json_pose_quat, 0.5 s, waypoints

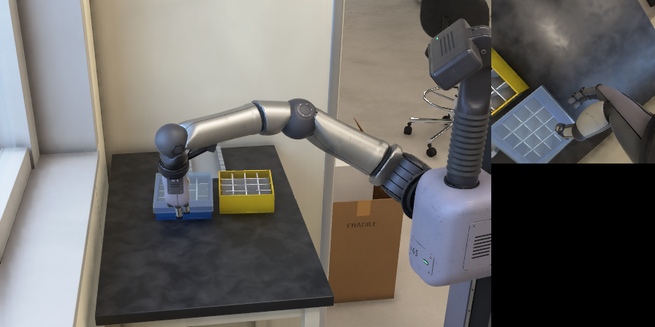R 546 -332 85, -22 -79 -57, 15 55 -82, 42, tips 13 14 104, 20 68 105, 5 69 105, -8 34 54. Base. Camera 851 1014 845, -29 -85 -44, -95 32 0
{"arm": {"position": [0.546, -0.332, 0.085], "rotation": [0.063, -0.120, -0.878, 0.459], "gripper": 0.042, "thumb": [0.013, 0.014, 0.104], "index": [0.020, 0.068, 0.105], "middle": [0.005, 0.069, 0.105], "ring": [-0.008, 0.034, 0.054]}, "base": [0.000, 0.000, 0.000]}

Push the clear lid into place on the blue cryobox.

{"arm": {"position": [0.542, -0.358, 0.067], "rotation": [0.059, -0.119, -0.875, 0.465], "gripper": 0.039, "thumb": [0.013, 0.013, 0.105], "index": [0.020, 0.065, 0.106], "middle": [0.005, 0.066, 0.105], "ring": [-0.008, 0.034, 0.055]}}
